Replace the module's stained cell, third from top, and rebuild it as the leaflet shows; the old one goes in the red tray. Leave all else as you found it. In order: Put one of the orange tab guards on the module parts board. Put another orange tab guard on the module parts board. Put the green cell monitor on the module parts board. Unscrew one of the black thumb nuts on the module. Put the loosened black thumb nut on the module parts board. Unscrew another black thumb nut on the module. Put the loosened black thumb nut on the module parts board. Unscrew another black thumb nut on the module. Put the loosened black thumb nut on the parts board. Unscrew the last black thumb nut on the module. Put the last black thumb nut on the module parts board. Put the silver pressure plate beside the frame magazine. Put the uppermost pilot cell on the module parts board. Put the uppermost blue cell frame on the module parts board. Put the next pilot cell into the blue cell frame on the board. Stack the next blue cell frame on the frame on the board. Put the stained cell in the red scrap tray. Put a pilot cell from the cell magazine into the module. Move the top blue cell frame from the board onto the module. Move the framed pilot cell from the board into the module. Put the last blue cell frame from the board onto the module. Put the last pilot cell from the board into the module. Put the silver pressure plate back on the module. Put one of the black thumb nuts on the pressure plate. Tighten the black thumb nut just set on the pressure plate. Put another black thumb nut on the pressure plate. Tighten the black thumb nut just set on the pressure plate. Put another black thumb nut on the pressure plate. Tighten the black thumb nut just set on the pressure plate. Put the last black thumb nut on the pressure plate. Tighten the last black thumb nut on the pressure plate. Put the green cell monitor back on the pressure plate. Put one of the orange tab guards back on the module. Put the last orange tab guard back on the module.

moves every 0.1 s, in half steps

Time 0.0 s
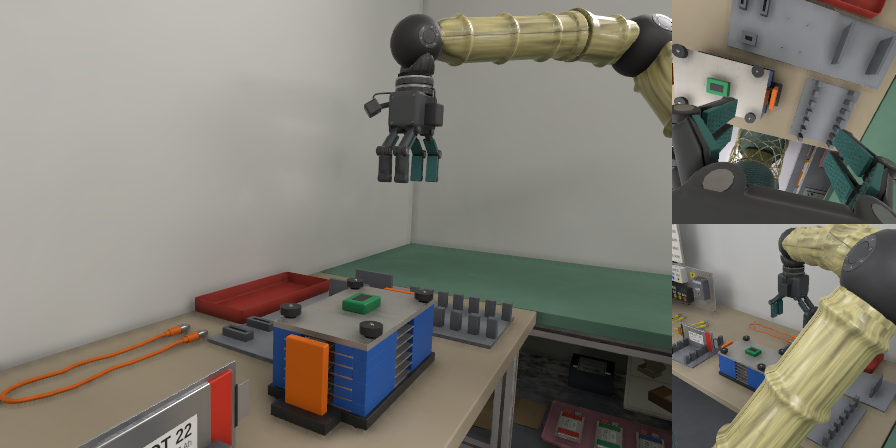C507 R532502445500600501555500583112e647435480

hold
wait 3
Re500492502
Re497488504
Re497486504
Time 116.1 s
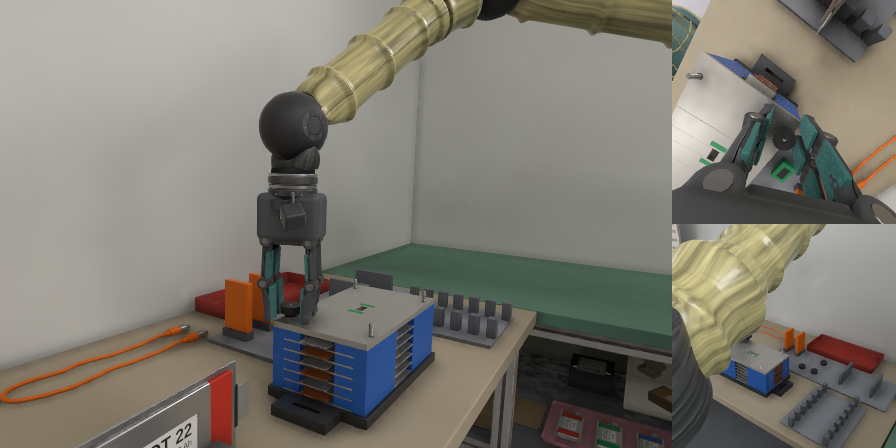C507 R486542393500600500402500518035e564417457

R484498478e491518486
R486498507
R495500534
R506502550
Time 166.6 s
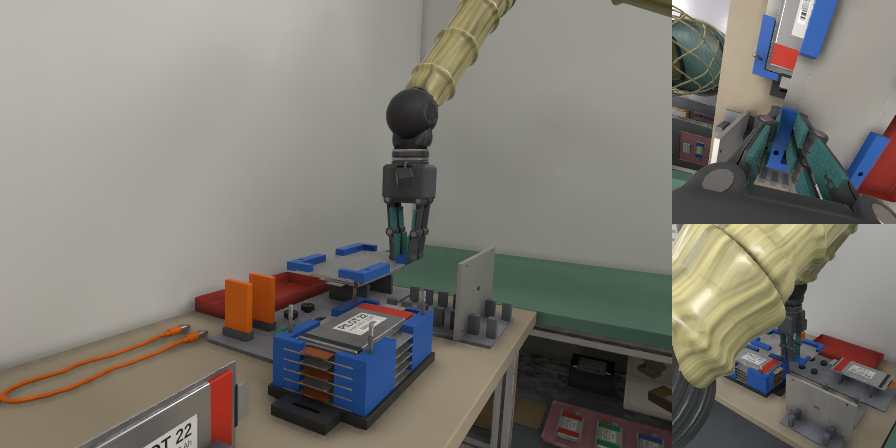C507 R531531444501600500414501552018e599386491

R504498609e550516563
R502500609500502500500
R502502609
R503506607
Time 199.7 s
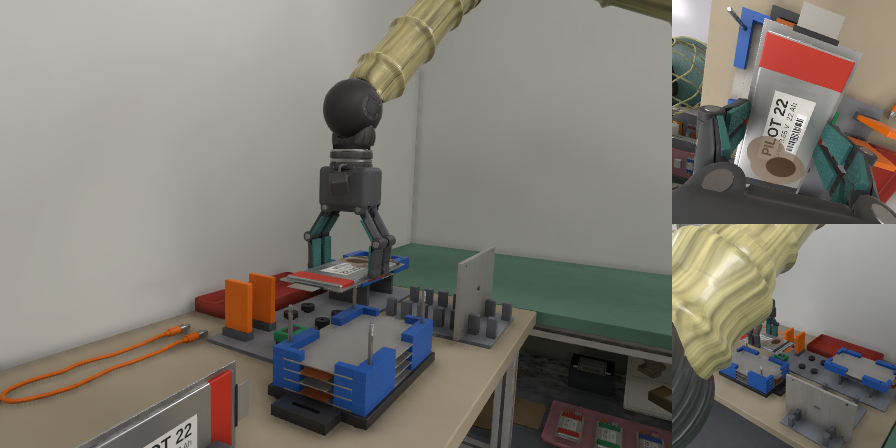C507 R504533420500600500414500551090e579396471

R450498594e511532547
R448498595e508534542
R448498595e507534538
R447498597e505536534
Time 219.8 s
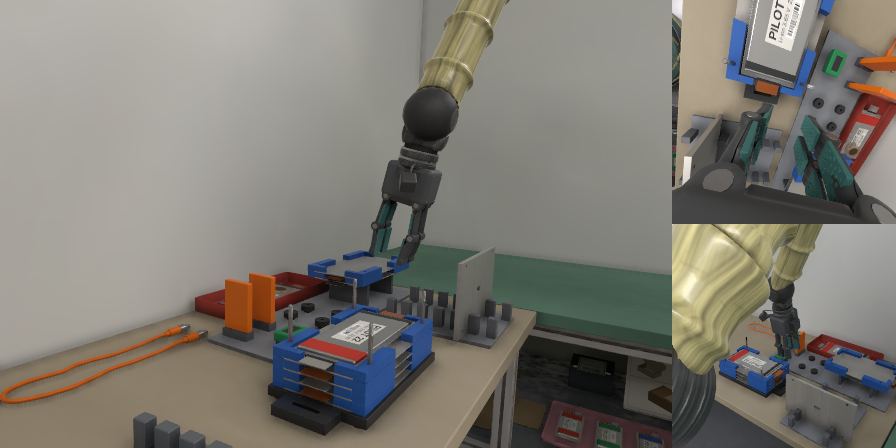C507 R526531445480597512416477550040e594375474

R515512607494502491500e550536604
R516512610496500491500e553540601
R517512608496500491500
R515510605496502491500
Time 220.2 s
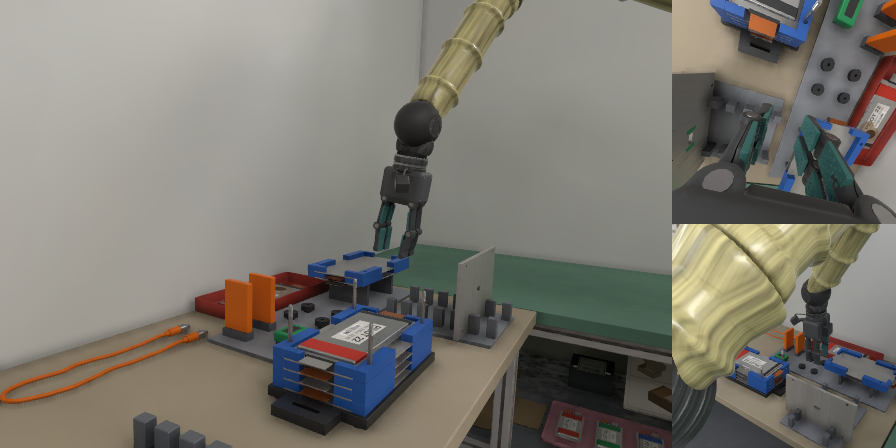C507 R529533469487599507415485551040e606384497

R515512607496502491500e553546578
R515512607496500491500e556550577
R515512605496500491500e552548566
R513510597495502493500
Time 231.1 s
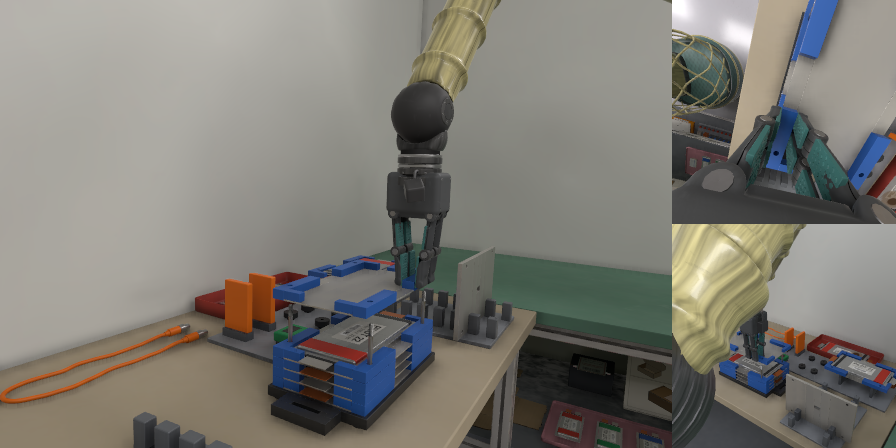C507 R530534413501600500414501551018e584383467

R500500490e496502497
Re500502502
hold
R500498500
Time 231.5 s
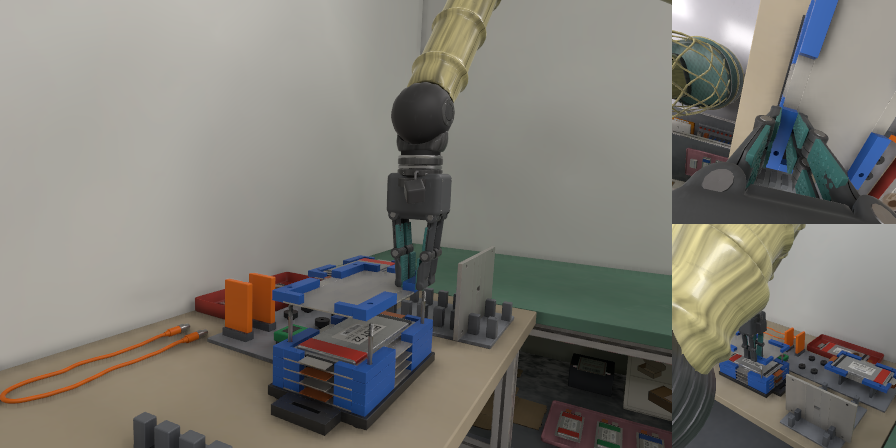C507 R530535413501600500414501551018e583384467

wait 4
R500498500
hold
hold
R502504500499498504500
R504510501
R502514500
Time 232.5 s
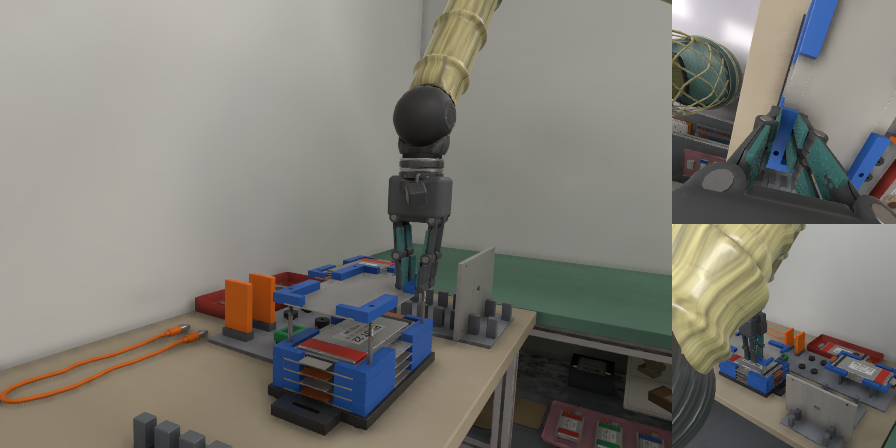C507 R531536413500600500414500551018e583384466

R500514500
R500512500
R500508500502500502500
R500504500
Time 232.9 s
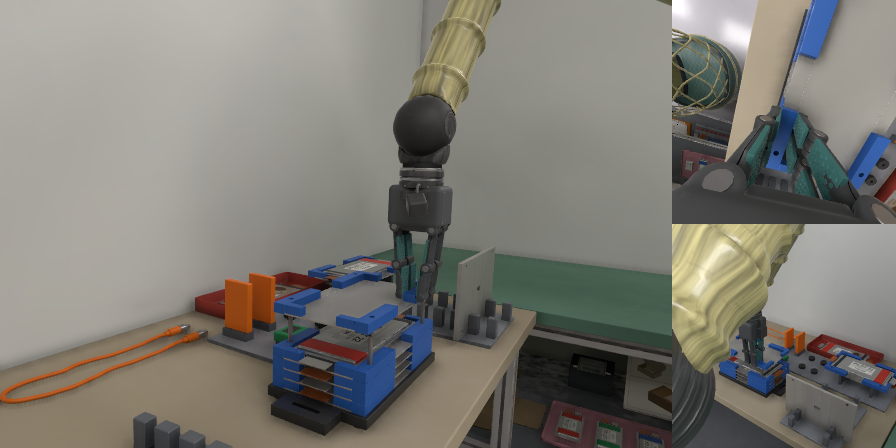C507 R531539413500600500414500551018e581386465

hold
hold
hold
R502504500
R502510500
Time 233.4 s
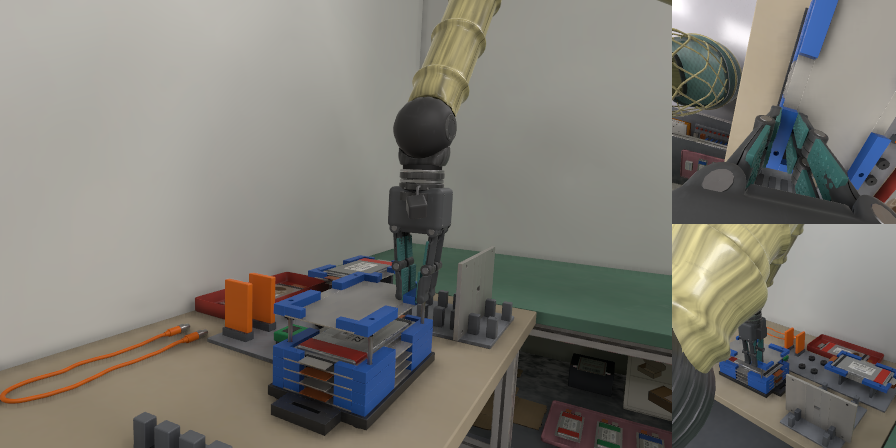C507 R531540413500600500414500551018e581386464

R500510502
R496504499
R498500498
R499500496
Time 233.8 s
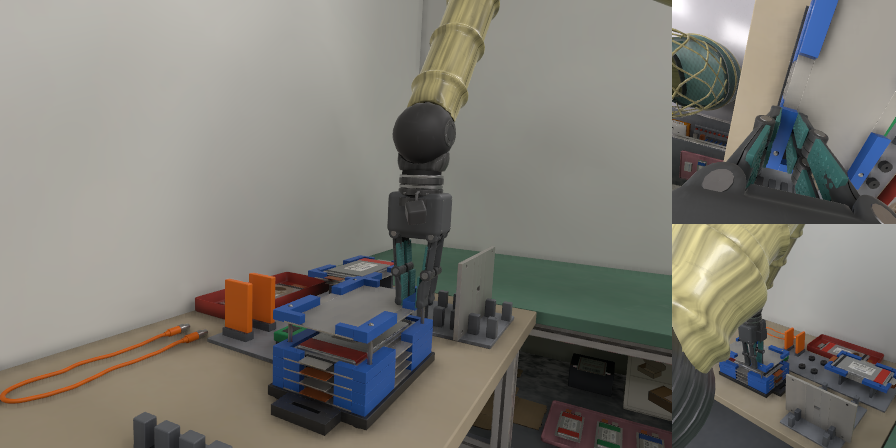C507 R531542413500600500414500551018e580387464

R503500496
R504500499
R504500503
R501500504
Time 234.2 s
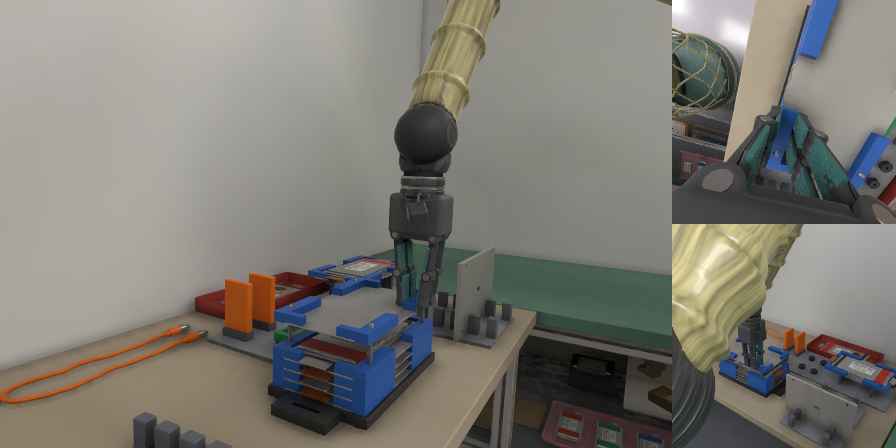C507 R531542413499600500414499551018e580387463

R497500504
R496502501
R498502500
R500502498
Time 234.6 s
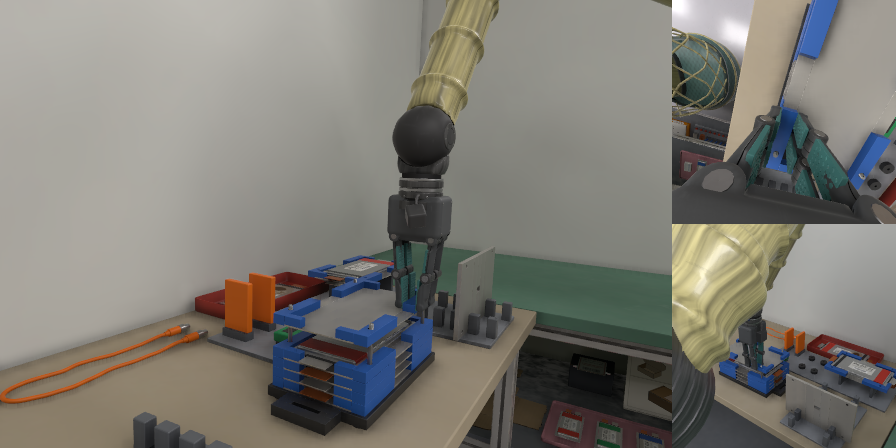C507 R531543413500600500414500551018e580388463

hold
hold
R500498500
hold
R500500500
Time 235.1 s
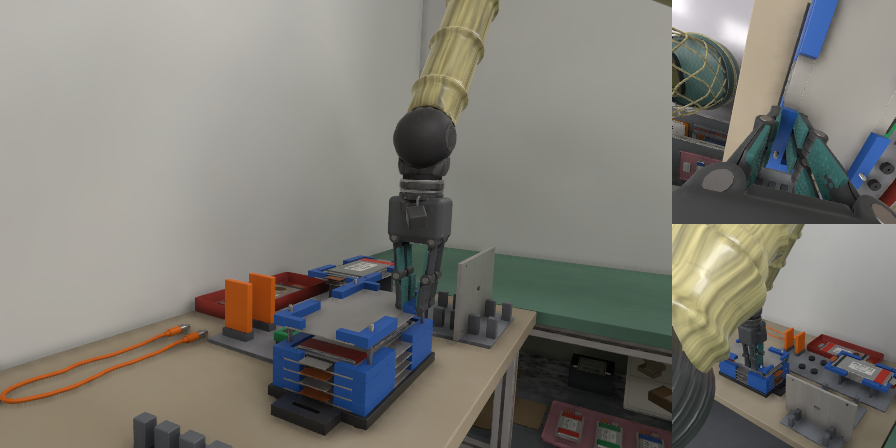C507 R531543413500600500414499551018e579388463

R500508500e497512505
R500518498e491518502
R500526500e487518493
R500528500e486516489
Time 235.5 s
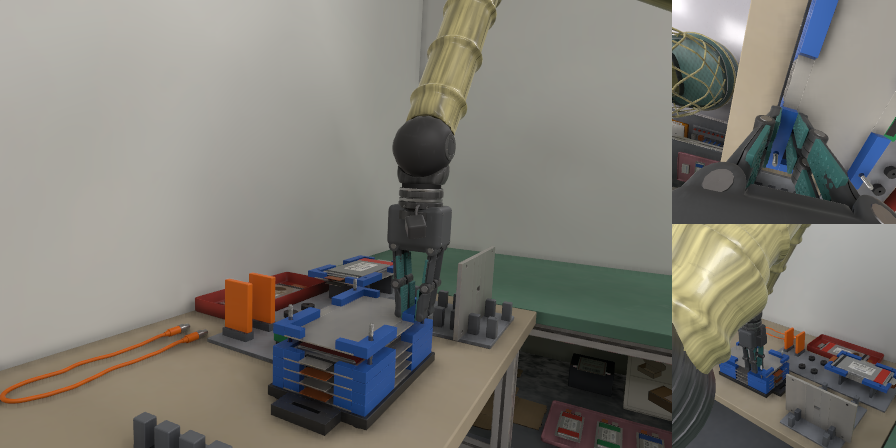C507 R531547413500600500414500551018e578391463

R500520498e490512490
R500510500e494506491
R502504500e497502495
Re499500496
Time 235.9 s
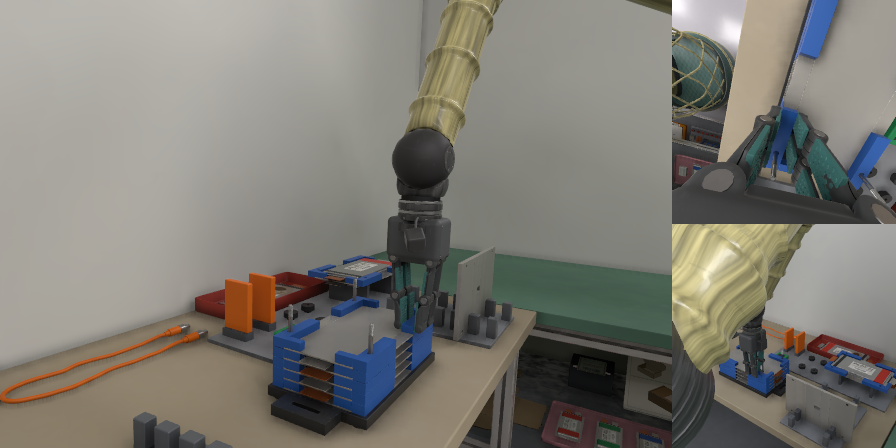C507 R531551413499600500414499551018e576393462

hold
hold
R500498500500500502500
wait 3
R500500500500500500522
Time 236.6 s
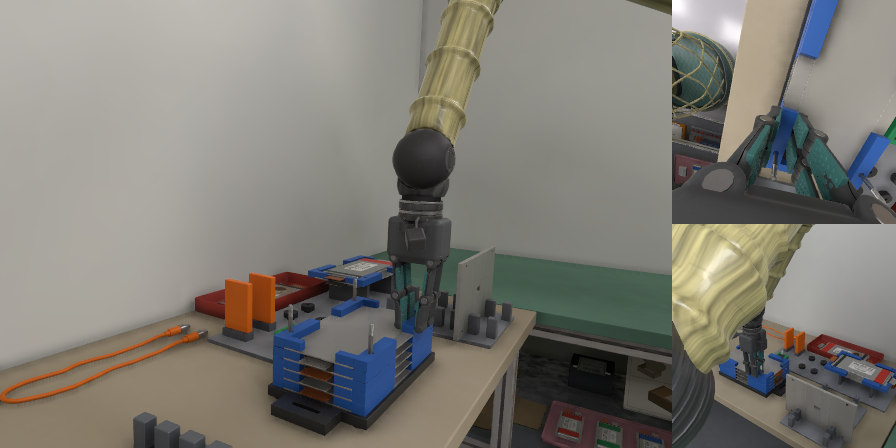C507 R531551413499600500414499551018e576393462

hold
hold
hold
R500498498
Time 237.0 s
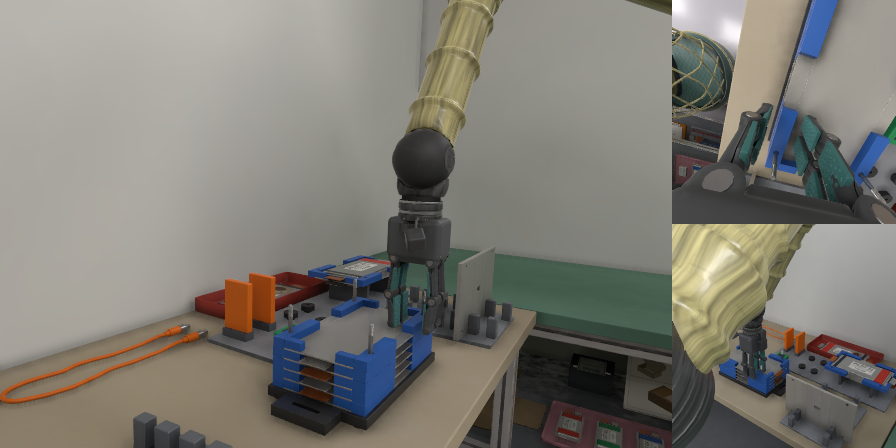C507 R531551413499600500414500551040e576393463

R500490498
R500480500
R500464500
R500452502
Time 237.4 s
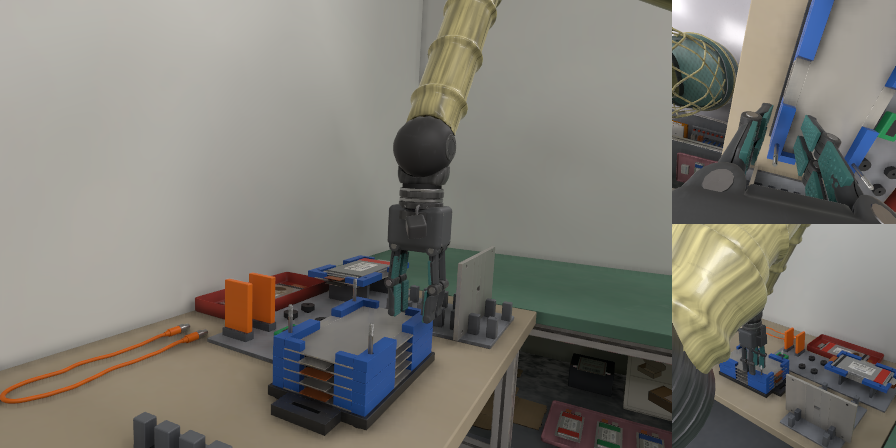C507 R531545413499600500414499551041e578390463

R498456508
R497466516500500498540
R495472536500500498540e526494542
R490474559500500500540e535498560
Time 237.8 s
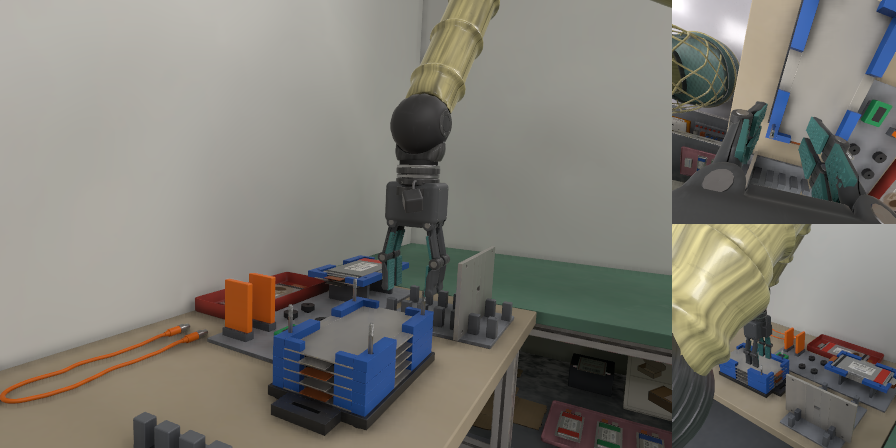C507 R530538417500600500414500551054e584386469

R487474583500500500540
R484472597500502500533
R483478603
R485486603e545514570
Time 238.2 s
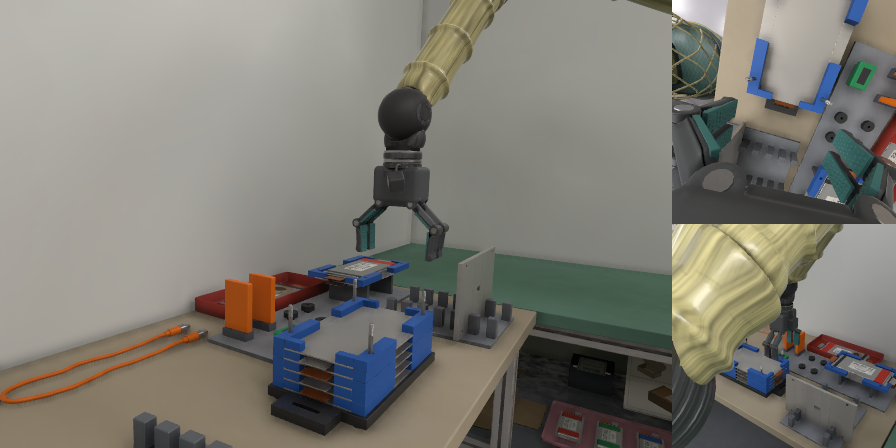C507 R526532440500600500414500551112e593386484

R483494603e541522568
R483502603e535524558
R483508605e530528553
R483514603e529530549
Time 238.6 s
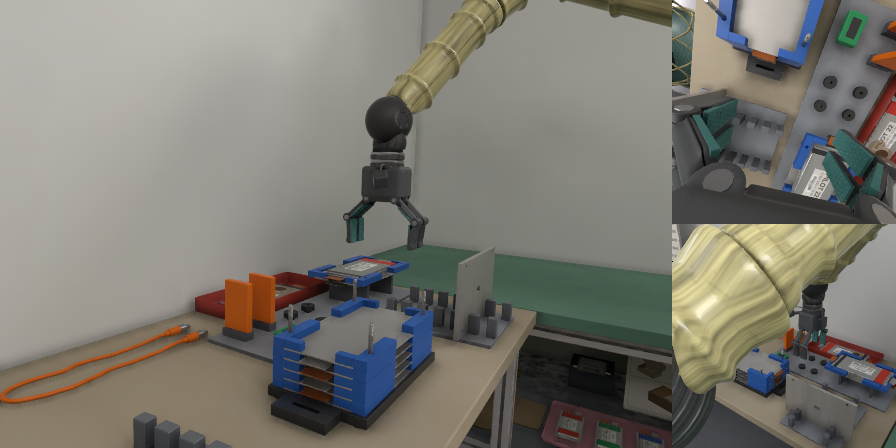C507 R522533463500600500414500551112e601392498

R483520605502502500500e525534546
R483524605
R483526603500502502500
R483524601
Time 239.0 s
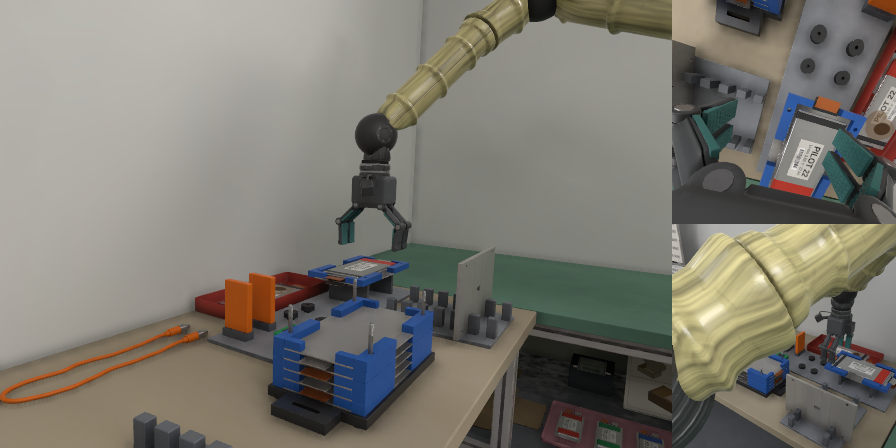C507 R518538487500600499415500552112e606401508

R484524597e516542532
R485522585e511540527
R488520569e508532520
R491514555e505524513
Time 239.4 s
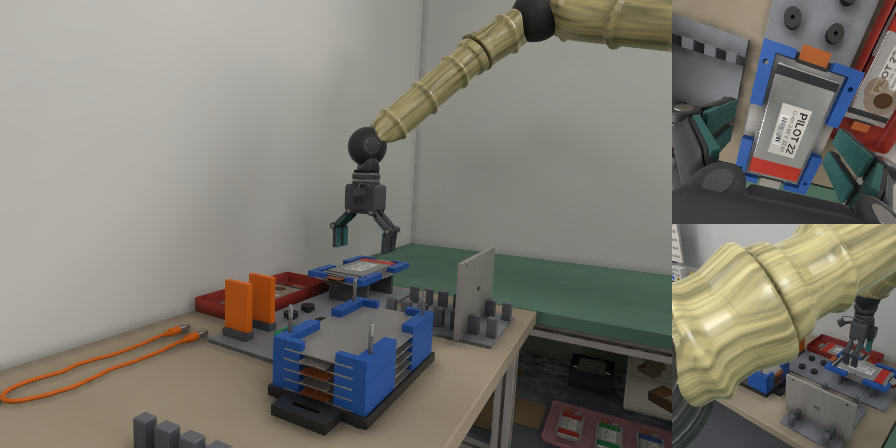C507 R515543504500600499415500552112e609410515

R494508538e502518509
R496502522e501508504
R498502510e500504502
hold
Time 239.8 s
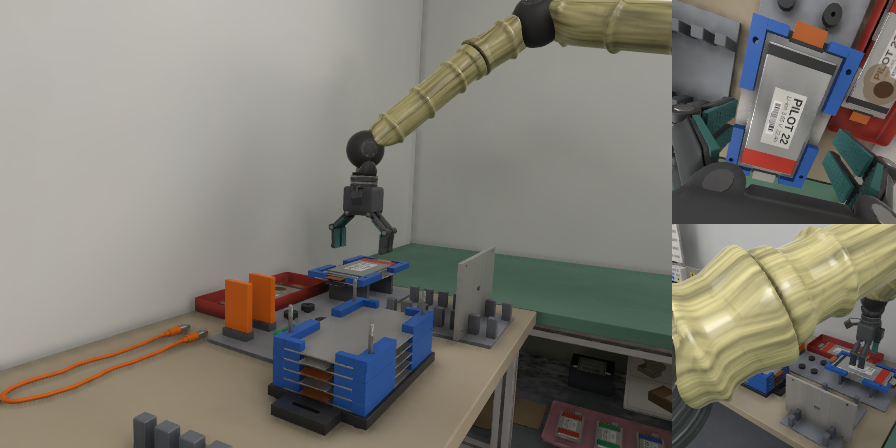C507 R515544509499600500415500553112e610412516

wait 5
R500498498
hold
hold
R500506498
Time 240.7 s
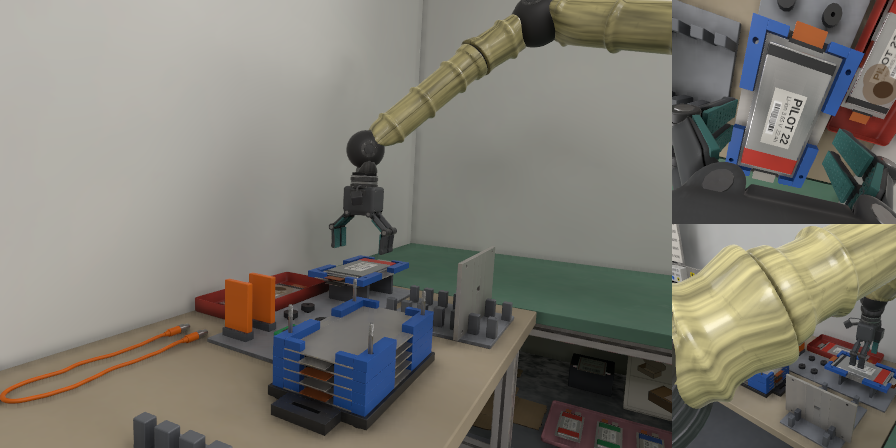C507 R515544509499600500415499553112e610412516

R501514496500502498500
R503528496
R502536498
R502538498
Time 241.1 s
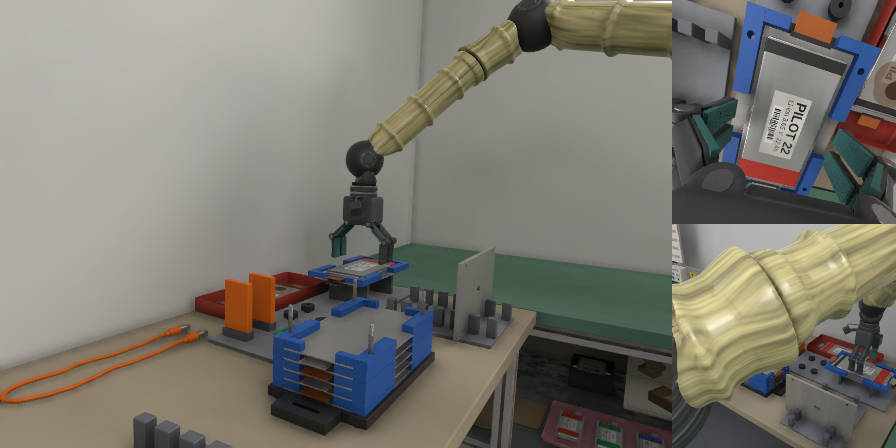C507 R515551509500600500415500553112e607415515

R502532498
R500522500
R500512500
hold
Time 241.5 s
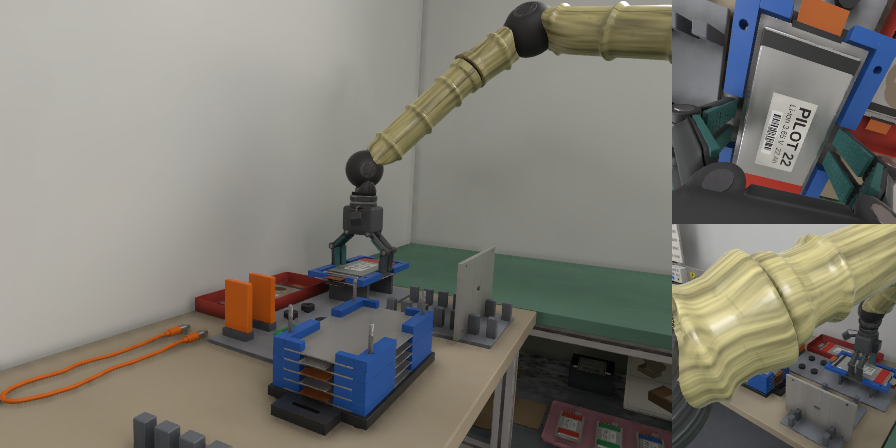C507 R515555509500600500415500553112e605418515

R500500498
R500500498502502500482
hold
R500498498500500500500
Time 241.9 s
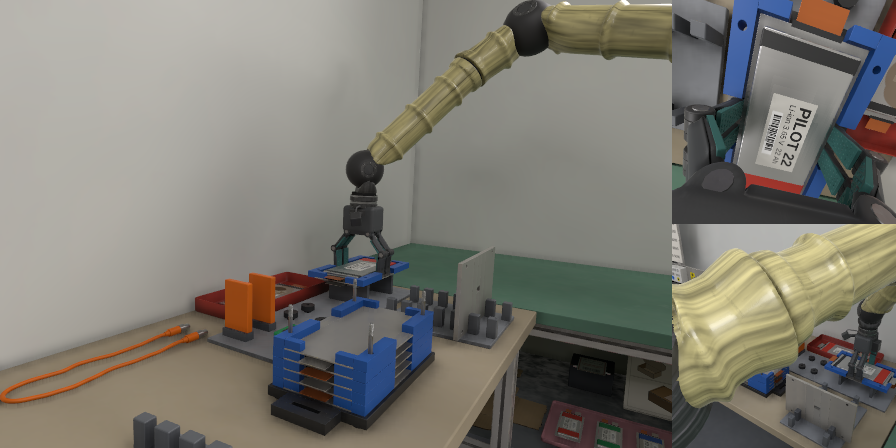C507 R515555509500600500416500554100e605418514

hold
R500500500
R500500500500500500492
hold
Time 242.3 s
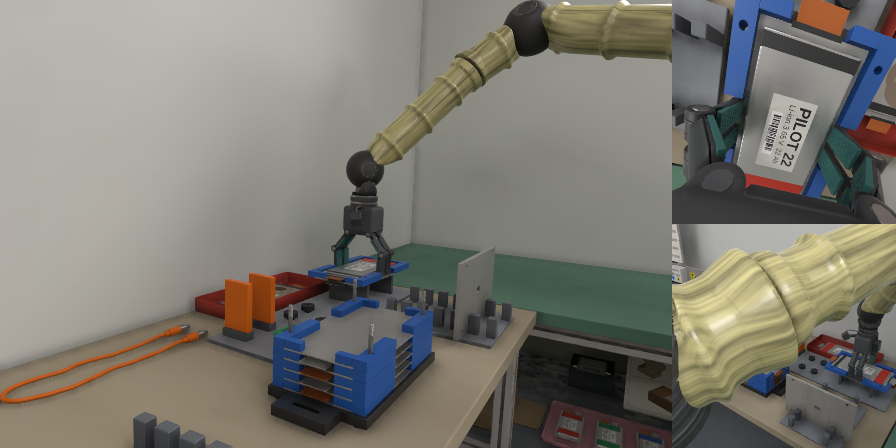C507 R515555509500600500416500554100e605418514

hold
R500490500
R498478498e507492504
R497464485e510484502
R496456469
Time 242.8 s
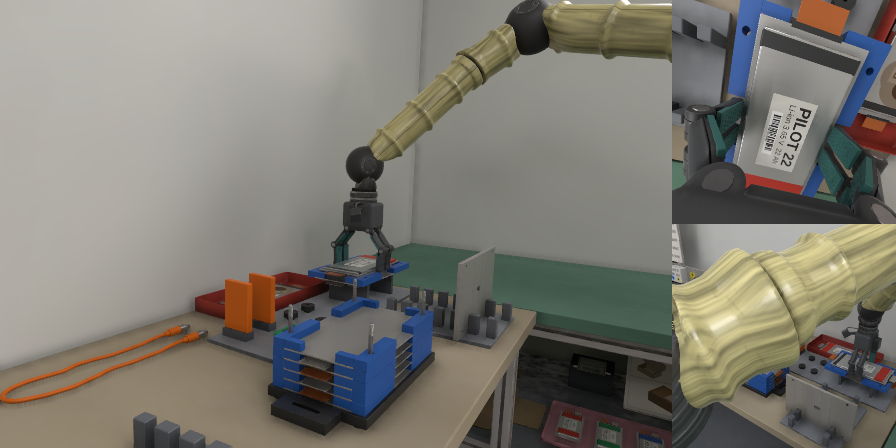C507 R515552508500600500416500554100e607416515

R491448443
R487450422
R486456409500498498500
R487462403e475468464
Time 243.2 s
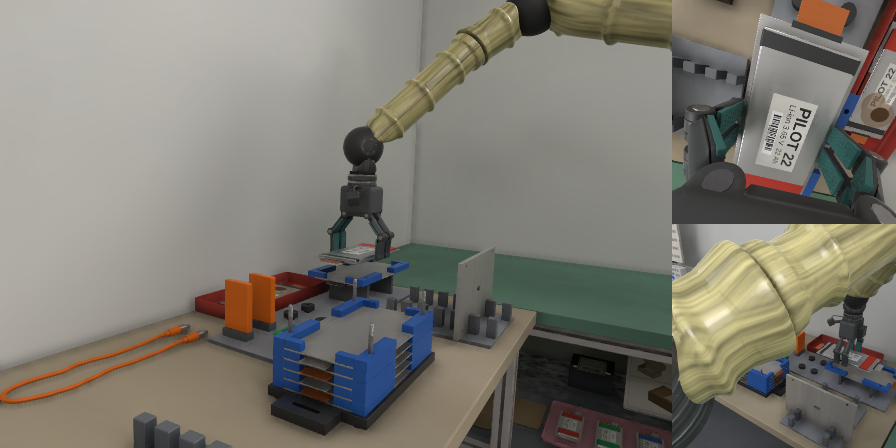C507 R513542492500600501415500553100e603407508

R486468401e473474464
R486476399
R484480399
R484484397500498500500
